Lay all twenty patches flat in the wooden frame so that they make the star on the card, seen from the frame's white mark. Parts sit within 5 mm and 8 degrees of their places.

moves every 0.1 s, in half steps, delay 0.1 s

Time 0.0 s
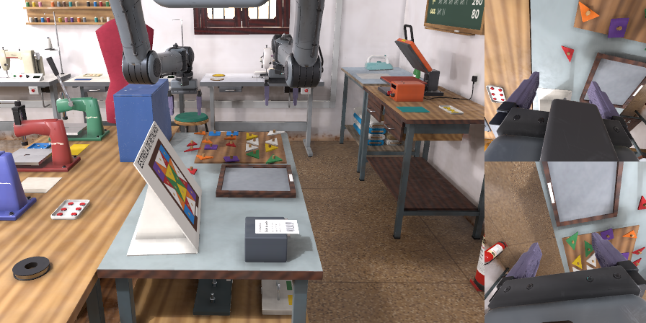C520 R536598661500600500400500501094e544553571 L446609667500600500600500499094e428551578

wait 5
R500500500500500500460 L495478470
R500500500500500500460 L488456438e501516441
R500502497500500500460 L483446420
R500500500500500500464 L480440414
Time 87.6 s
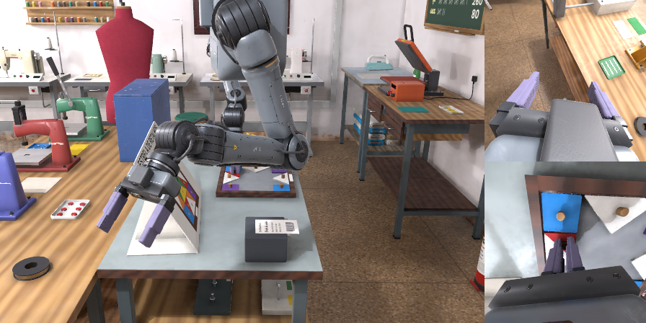C520 R492661648500600500598500521011e478552718 L447606427461564434414500551094e530598525

hold
hold
hold
hold
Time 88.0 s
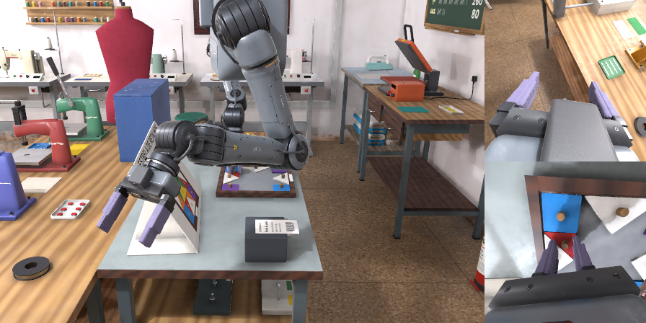C520 R492661649500600500598500521030e478551718 L447606427461564434414500551094e530598525

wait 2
R500490500
R498478501
R496472511
R491472526
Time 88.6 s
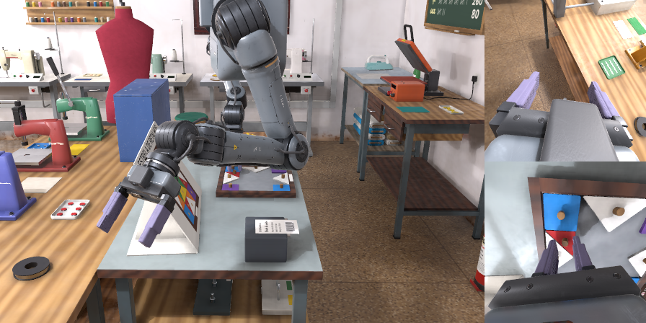C520 R492658649500600500598499521030e477550718 L447606427461564434414500551094e530598525

R481478557
R470488587
R465492608
R463496615
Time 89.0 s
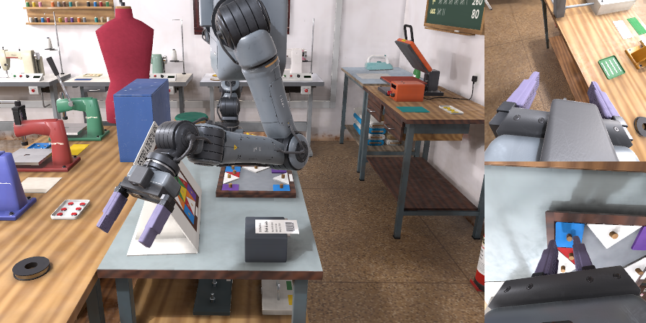C520 R487654664500600501598500521030e473536722 L447606427461564434414500551094e530598525

R463498618
R463500618
R463500618
R461500617
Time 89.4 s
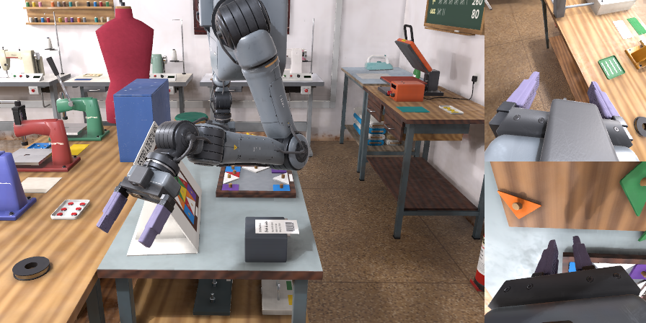C520 R479654690500600500598500521030e468517723 L447606427461564434414500551094e530598525

R461500617
R461498617
R461498617
R461500619
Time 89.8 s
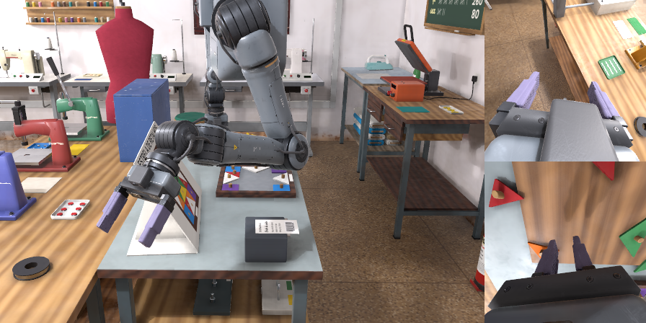C520 R471654717500600500598500521030e467509723 L447606427461564434414500551094e530598525

R461504617
R463508615500500500500
R464510611
R467512601
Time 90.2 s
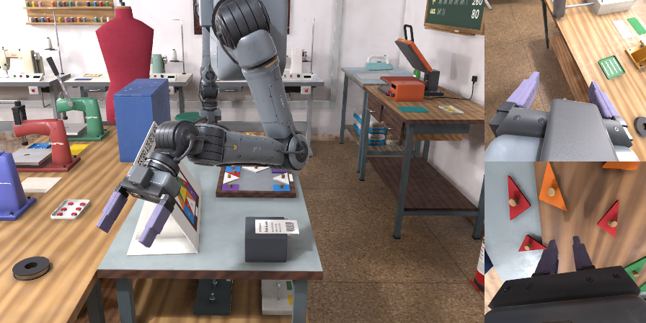C520 R462655743500600500598500521030e467511723 L447606427461564434414500551094e530598525

R473512582
R482510558
R489506533
R496504514
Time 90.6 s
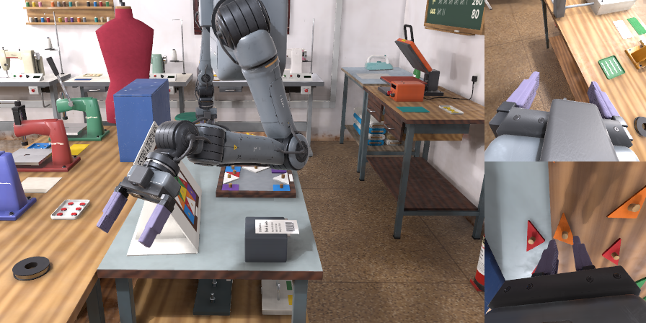C520 R457657759500600500598500521030e468519723 L447606427461564434414500551094e530598525

hold
hold
hold
hold
R500510500
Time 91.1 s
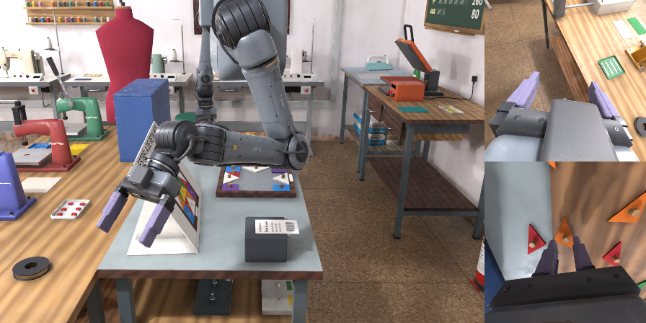C520 R457657760500600500598500521030e468520723 L447606427461564434414500551094e530598525

R501520502
R500526500
R500524500
R500516500
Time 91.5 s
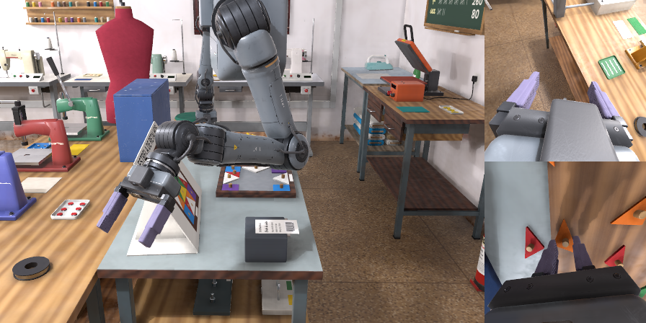C520 R457662760500600500598500521030e468524723 L447606427461564434414500551094e530598525

hold
hold
R501500502500500500470
hold
hold
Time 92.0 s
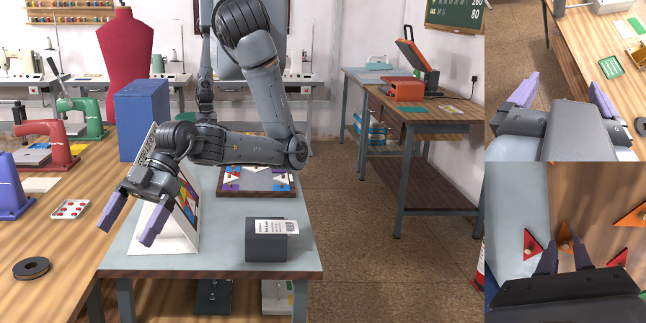C520 R457663760500600500598500521030e469527723 L447606427461564434414500551094e530598525

hold
hold
hold
hold
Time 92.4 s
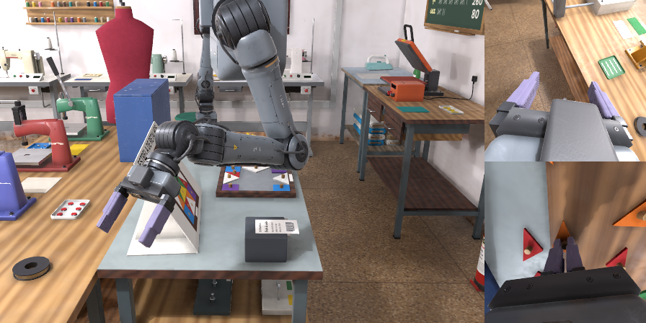C520 R457663760500600500598500521011e469527723 L447606427461564434414500551094e530598525

hold
R498486501
R499470498
R505460490
R512460474500498500500
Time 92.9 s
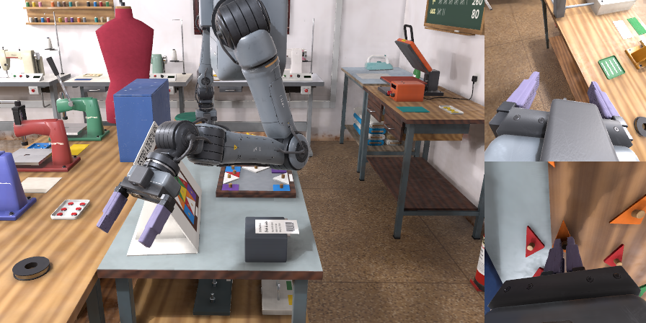C520 R457659760500600500598500521011e468523723 L447606427461564434414500551094e530598525

R525470446500494500500
R538480419497492500500
R546490401497490500500
R548496394500490500500
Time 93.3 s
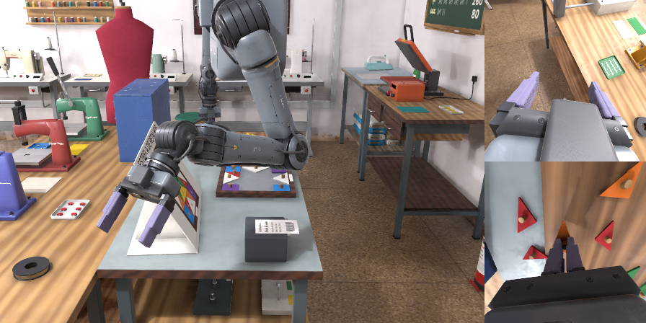C520 R463653746500600500597500525011e467511723 L447606427461564434414500551094e530598525

R550498390500490500500e504482499
R551500391500488500500
R548502391500488500500
R550502390499490498500
